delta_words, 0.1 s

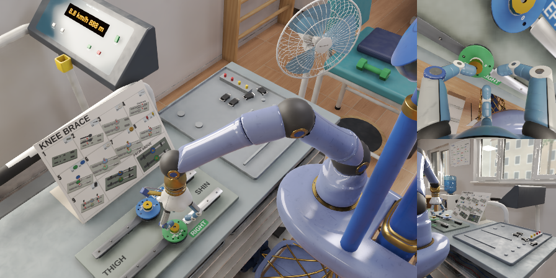R -82 1056 686, 0 100 0, 60 0 80, 41, tips 0 -28 133, 25 14 132, -25 14 132. Base. Camera 1138, 1 72 69, 100 -1 0

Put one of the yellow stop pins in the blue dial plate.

R right 14 up 7 away 37 ccw 8 close 4t500502499i497499499m502499499 B500500500
